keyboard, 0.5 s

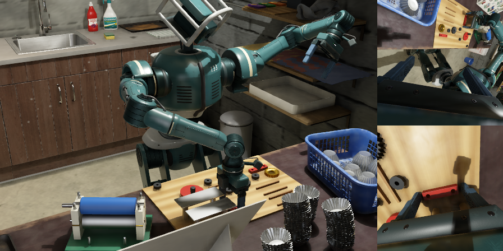R 137 827 1202, 0 100 0, 49 0 -87, 89. L 479 505 1625, -51 79 -35, -72 -61 -32, 110. Base. Camera 851, 0 42 91, 100 0 0

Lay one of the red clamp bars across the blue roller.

R> f1 s1
